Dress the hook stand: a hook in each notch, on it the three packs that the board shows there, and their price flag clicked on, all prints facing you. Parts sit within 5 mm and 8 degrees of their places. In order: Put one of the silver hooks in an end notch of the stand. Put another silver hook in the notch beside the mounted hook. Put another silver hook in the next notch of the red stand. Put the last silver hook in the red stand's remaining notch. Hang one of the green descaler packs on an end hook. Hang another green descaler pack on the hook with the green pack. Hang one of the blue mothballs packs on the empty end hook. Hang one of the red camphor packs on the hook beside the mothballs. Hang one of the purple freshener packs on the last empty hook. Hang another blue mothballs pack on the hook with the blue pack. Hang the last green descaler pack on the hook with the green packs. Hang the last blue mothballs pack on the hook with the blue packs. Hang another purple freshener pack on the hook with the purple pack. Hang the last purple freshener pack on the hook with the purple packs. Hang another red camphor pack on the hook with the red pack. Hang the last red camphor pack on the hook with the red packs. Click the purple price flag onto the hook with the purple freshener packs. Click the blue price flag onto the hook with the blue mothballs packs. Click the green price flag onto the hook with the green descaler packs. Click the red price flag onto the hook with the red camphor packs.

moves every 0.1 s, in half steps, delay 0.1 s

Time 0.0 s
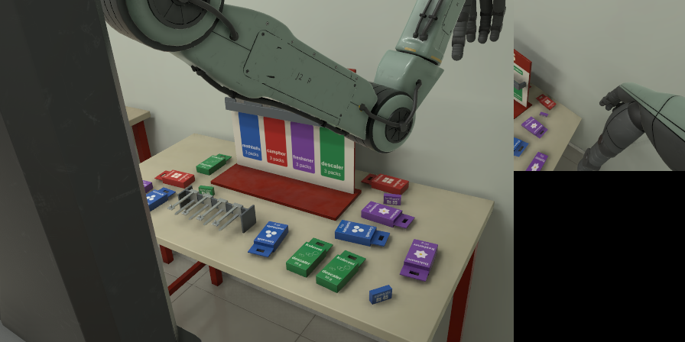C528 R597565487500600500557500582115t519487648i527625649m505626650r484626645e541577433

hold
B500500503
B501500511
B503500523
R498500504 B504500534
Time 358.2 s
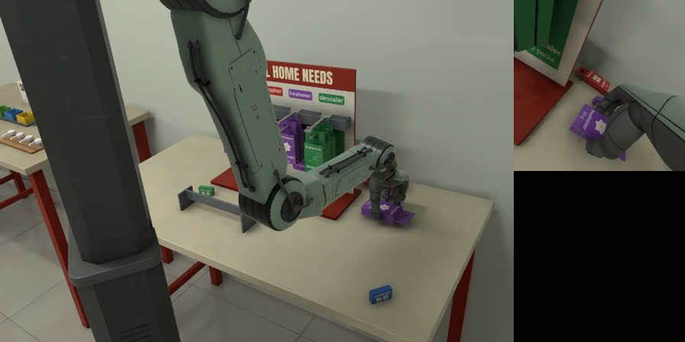C528 R570683526497600504563499578052t520519649i531591650m508591650r487550569e497615438

R443476467501490484500
R432484463500488480500
R423492467500486480500
R418496474498482481500
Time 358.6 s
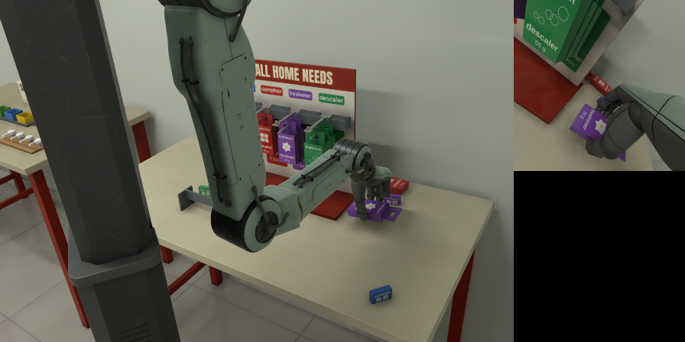C528 R555678519511599504554490583052t520519649i531591650m508591650r487552567e481617423

R415496483497478480500
R415494496498476481500
R416496505498474484500
R423498510498472484500
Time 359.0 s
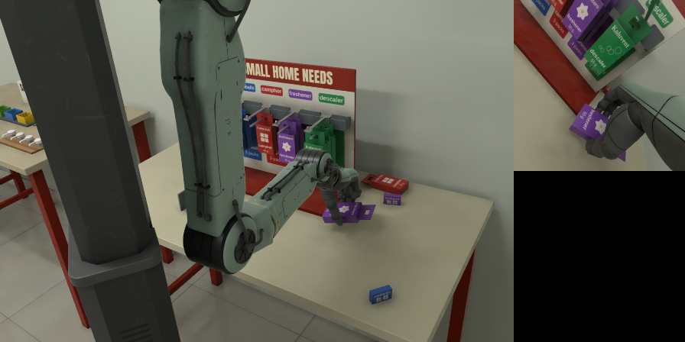C528 R539677517524597505539486591052t520519649i531591650m508591650r487552567e474617413

R431500514500472483500
R436498518502472483500
R442494519502474483500
R446494518502474483500
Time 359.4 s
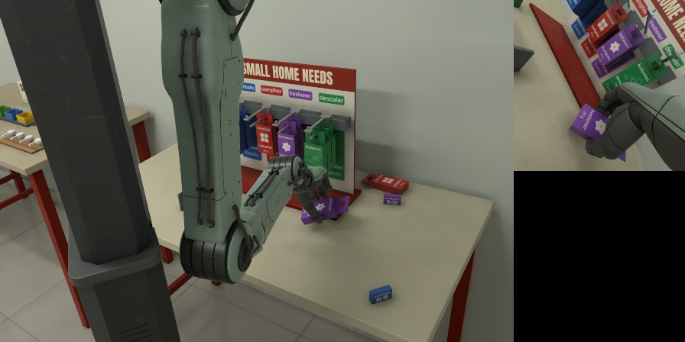C528 R525676521536593511517482597052t520519649i531591650m508591650r487552567e474615405

R449496515502474483500
R451496514504474482500
R451494514507474482500
R452492516507474482500
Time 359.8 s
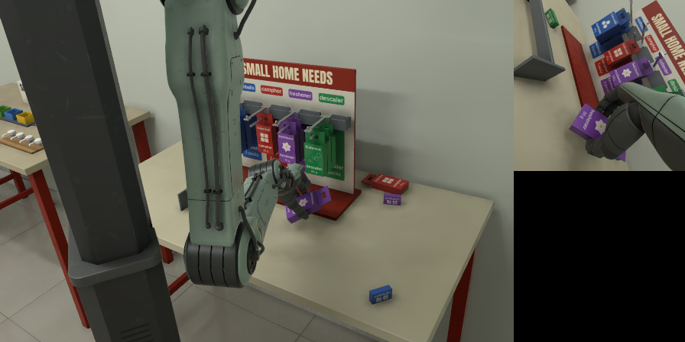C528 R514674525546586521495479598052t520519649i531591650m508591650r487552567e476615400

R455492516506476481500t500516498
R460490517507478480500
R466488515508476481500
R471488514508476481500
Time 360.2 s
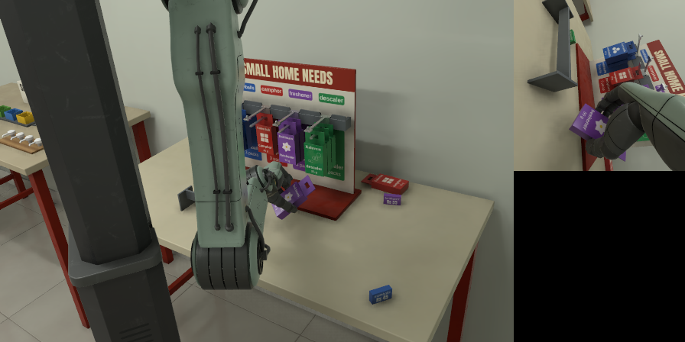C528 R505671529554577535474476594052t519519649i531591650m508591650r487552567e478614398

R475486514509478478500
R475484516510480477500
R479482516510480477500
R482480516510480477500
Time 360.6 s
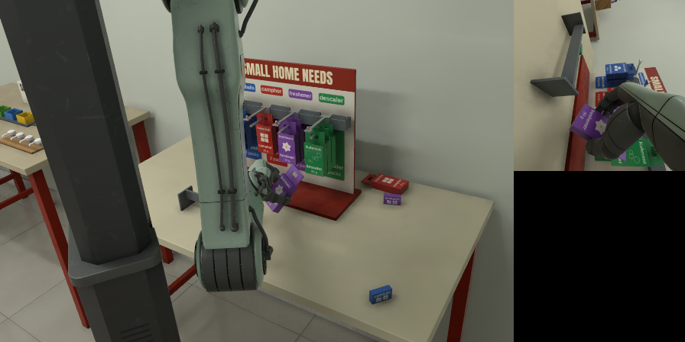C528 R500668533560564549454477586052t519519649i531591650m508591650r487552567e480614396

R484480515510480477500
R485480514510480477500
R490480513510482477500
R491480512510484477500
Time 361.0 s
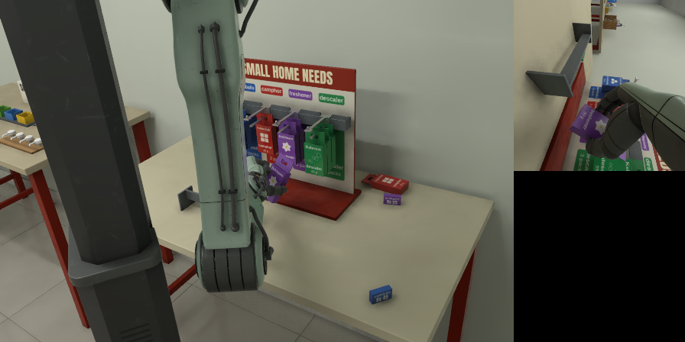C528 R496662537561548562438480576052t519519649i531591650m508591650r487552567e480614396

R494482509509486478500
R498486507508490484500
R500490507506492488500
R500490507506494488500
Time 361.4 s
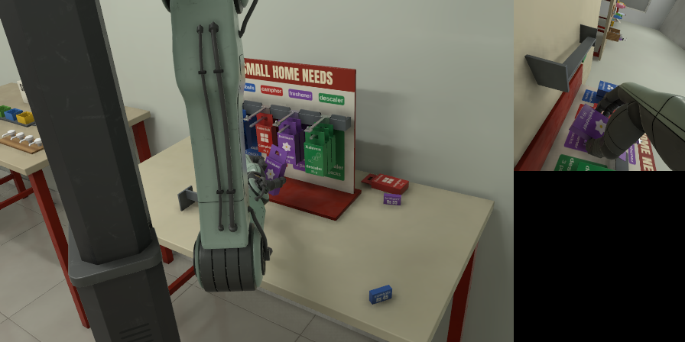C528 R495658539561535571429485569052t519519649i531591650m508591650r487552567e480614396

R501490504504494489500
R499490506505492486500
R500486510508490481500
R504482515512490479500
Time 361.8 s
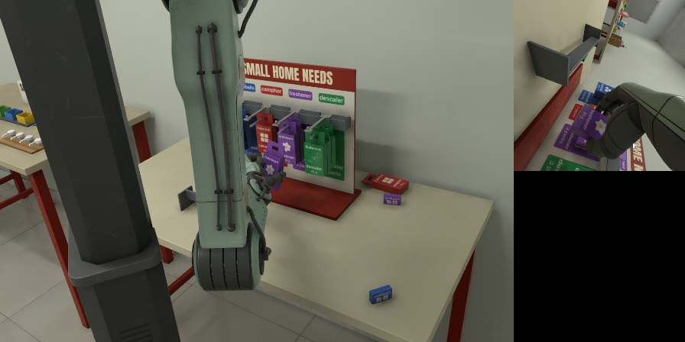C528 R495655541560525576424490564052t519519649i531591650m508591650r487552567e479614397

R506482515512492479500
R509484518510494480500
R511486522508494484500
R514490522506496488500
